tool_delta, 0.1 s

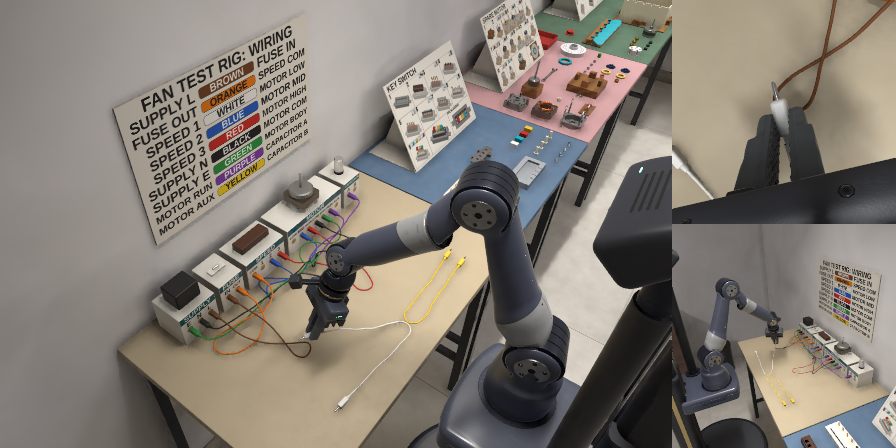R -55 1020 738, -34 93 -16, -40 1 91, 11. Base. Camera 1906, 0 68 73, 100 0 0

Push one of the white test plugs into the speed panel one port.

R502565491485501534489 B500500500
